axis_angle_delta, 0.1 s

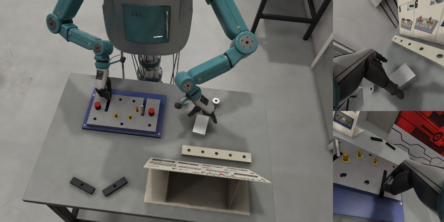R 333 -171 63, 11 19 -98, 94 -34 4, 0, tips 16 35 124, 16 55 126, 7 45 63. L 443 264 83, 0 0 -100, -25 -97 0, 72, tips 15 12 123, 15 -105 124, 7 -44 74. Base. Camera 1126 83 1180, -54 1 -84, -3 100 4

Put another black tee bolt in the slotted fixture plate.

right position: 0.6 0.0 0.0; gripper: 0.0; thumb: 0.1 0.8 -0.2; index: 0.1 -0.7 -0.2; middle: 0.0 0.0 0.0
left position: 0.0 0.0 0.0; gripper: 7.2; thumb: 0.0 0.0 0.0; index: 0.0 0.0 0.0; middle: 0.0 0.0 0.0
base: 0.0 0.0 0.0
